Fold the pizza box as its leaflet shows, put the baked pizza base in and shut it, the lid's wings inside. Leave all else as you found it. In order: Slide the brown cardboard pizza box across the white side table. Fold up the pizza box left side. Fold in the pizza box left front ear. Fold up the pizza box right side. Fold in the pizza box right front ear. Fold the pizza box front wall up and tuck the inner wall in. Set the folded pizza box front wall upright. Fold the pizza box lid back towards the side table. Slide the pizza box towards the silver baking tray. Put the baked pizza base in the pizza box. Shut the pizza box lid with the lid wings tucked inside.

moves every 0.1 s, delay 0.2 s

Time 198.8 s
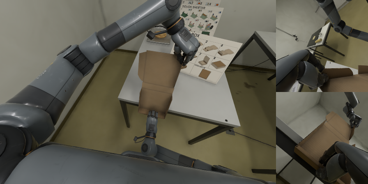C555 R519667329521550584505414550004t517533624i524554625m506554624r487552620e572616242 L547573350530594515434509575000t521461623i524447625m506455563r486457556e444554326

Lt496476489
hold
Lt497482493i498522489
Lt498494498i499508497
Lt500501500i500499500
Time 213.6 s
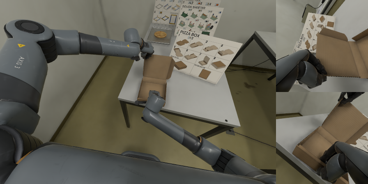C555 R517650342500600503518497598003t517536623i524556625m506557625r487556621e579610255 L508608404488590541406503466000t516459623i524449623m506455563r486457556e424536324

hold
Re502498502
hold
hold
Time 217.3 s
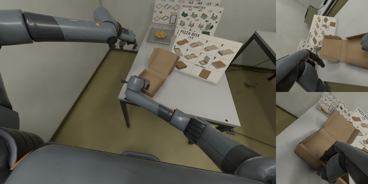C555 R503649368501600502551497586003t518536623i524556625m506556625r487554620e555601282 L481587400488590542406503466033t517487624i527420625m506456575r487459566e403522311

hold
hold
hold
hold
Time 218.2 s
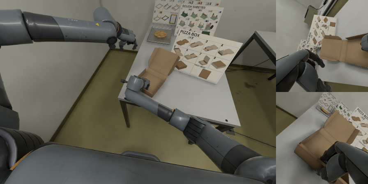C555 R503649369501600503551497586003t518536623i524556625m506556625r487554620e554601282 L481587400488590542406503466033t517487624i527420625m506456575r487459566e403522311

Rt501512496i499491497m500496499r500498499
Rt501500500i500500501m500500501r500500501
Rt500499500i500501500m500501500r500501500
Rt500499499i500501499m500502499r500502500
Rt500499500i500502499m500502499r500503500
Rt500498500i500503500m500503500r500503500
Rt500492500i501512500m500509500r499508500
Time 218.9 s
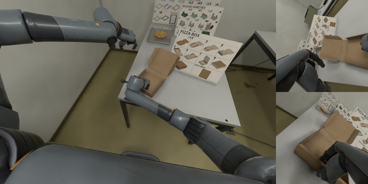C555 R503649369501600503551497586008t518533623i524558626m506557625r487556621e554601282 L481587400488590542406503466033t517487624i527420625m506456575r487459566e403522311

Rt499486500i501514499m500512499r499513500
Rt499487500i501513499m500512499
Rt499493500m500509500r499510500
Rr499506500
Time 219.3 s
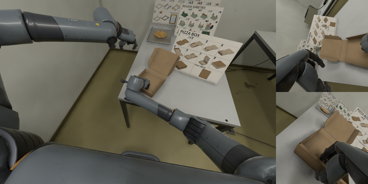C555 R503649369501600503551497586028t517524623i526570625m506567624r486566621e554601282 L481587400488590542406503466033t517487624i527420625m506456575r487459566e403522311

hold
Rm500501500r500502500
hold
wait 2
R500488499
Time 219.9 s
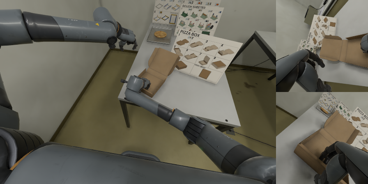C555 R503649369501600503551497586038t517519623i526575625m506574624r485574621e554601282 L481587400488590542406503466033t517487624i527420625m506456575r487459566e403522311

R500469499e506494505
R503455498500499500500
R508453496500497500500
R517459492499494500500i500499500e524495502
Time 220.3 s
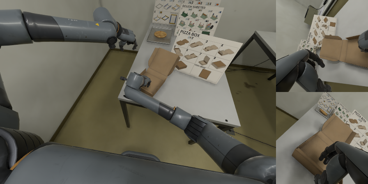C555 R503641368501600503551497586038t517519623i526575625m506574624r485574621e555601283 L481587400488590542406503466033t517487624i527420625m506456575r487459566e403522311

R529468488499490500500e539496496
R538475484499486500500e546498487
R541479482499485500500e547499479
R542480481498485501500e545497476
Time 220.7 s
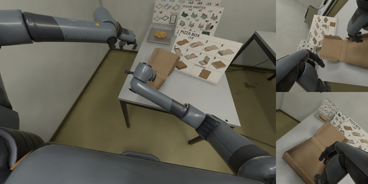C555 R512624364501600503540497591038t517519623i526574625m506574624r485574621e566598283 L481587400488590541406503466033t517487624i527420625m506456575r487459566e403522311

R542481481498485500500
R543481481499484500500
R542481481499484500500
R543480481498485500500
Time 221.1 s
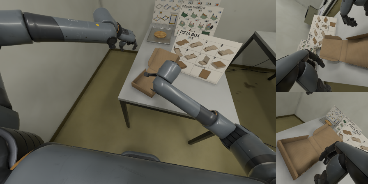C555 R530616356500600501518499598038t517519623i526574625m506574624r485574621e586598273 L481588400488590542406503466033t517487624i527420625m506456575r487459566e403523311

R543480481498485500500
R532484486499488500500
R515492494
R503498499
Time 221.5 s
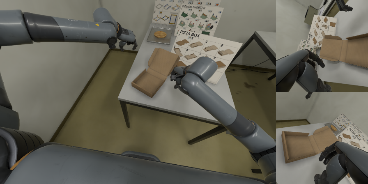C555 R548607348500600500495500600038t517519623i526574625m506574624r485574621e602593259 L481587400488590542406503466033t517487624i527420625m506456575r487459566e402523311

hold
R499501500500500500500
R500500500
hold
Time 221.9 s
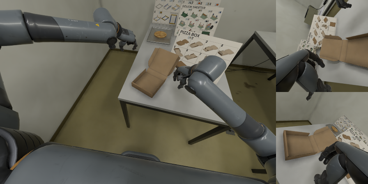C555 R550606347500600500493500600038t517519623i526574625m506574624r485574621e605591256 L481588400488590541406503466033t517487624i527420625m506456575r487459566e403522311

hold
hold
L501502499
L506506495499500501500
L511513489497501502500e502510505
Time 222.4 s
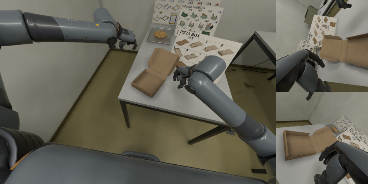C555 R550606347500600500493500600038t517519623i526574625m506574624r485574621e605591256 L481588400488590542406503466033t517487624i527420625m506456575r487459566e403522311

L516519484496502503500e503517507
L521524479496502503500e504521508
L525527474495502502500e505526508
Re502498501 L527529470494502502500e506531509
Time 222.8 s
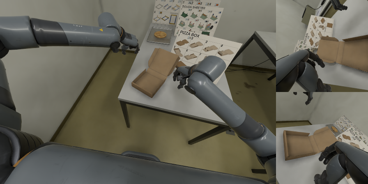C555 R550606347500600500493500600038t517519623i526574625m506574624r485574621e605591256 L485593395486591538405499467033t517487624i527420625m506456575r487459566e403527313

L528528467494501502500e507536508
Re500500501 L529525464495499501500e506541505
L528522462495498499500e506547502
L525516464496495497500e505550497
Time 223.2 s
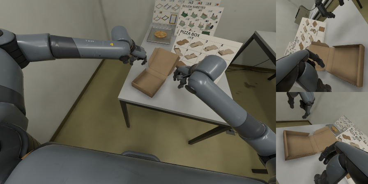C555 R550606347500600500493500600038t517519623i526574625m506574624r485574621e605590256 L496604383484594531405493470033t517487624i527420625m506456575r487459566e406539316

L520511467496492496500e505552493
L514506471496489494500e505554488
L507500478497486493500e504554482
L498496484497483493500e504551477
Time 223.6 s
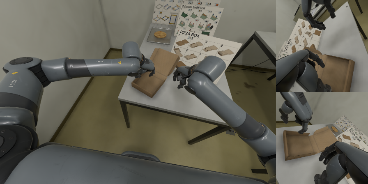C555 R550606347500600500493500600038t517519623i526574625m506574624r485574621e605591256 L507613367485596523407494463033t517487624i527420625m506456575r487459566e408561315

L490495488497480492500e504549473
L481495492497477492500e504545470
L474497496496476493500e504540468
L468498498495476494500e504534468
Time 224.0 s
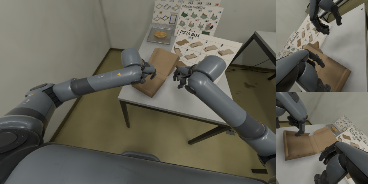C555 R550606347499600500493500600038t517519623i526574625m506574624r485574621e605590256 L507611359492598515419502441033t517487624i527420625m506456575r487459566e410583306

L466500499496476496500e504528470
L466502498496478497500e504524472
L468503498496480497500e503519475
L472503497497484498500e503514480
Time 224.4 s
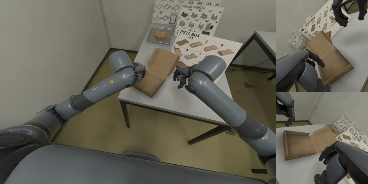C555 R550606347499600500493500600038t517519623i526574625m506574624r485574621e605591256 L494610357498600507446505416033t517487624i527420625m506456575r487459566e411598292

L479503498498489500500e502509486
L488502498498493500500e502505492
L495501499
hold
